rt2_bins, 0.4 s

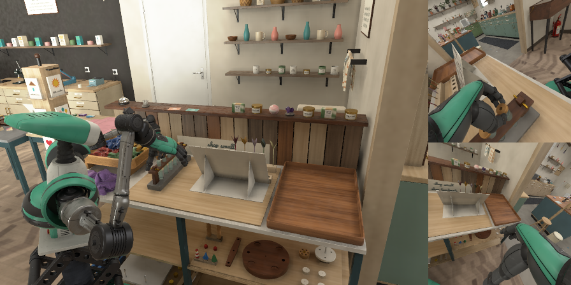R 361 -343 474, -1 26 -97, 100 0 -1, 96, tips 15 -12 123, 21 106 124, 4 106 125, -13 107 122, -28 104 102. L 493 325 186, -24 -12 -96, -43 90 0, 18, tips 14 -30 124, 23 -63 126, 6 -63 124, -10 -43 56, -22 -41 51. Base. Camera 145 -1214 924, 38 83 -40, 90 -44 -5

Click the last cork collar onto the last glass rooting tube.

0 128 128 128 128 128 128 0 128 128 128 128 128 128 128 128 128 128 128 128 128 128 128 128 128 121 129 127 128 247 128 128 128 128 128 128 128 128 128 128 128 128 128 128 128 128 128 128
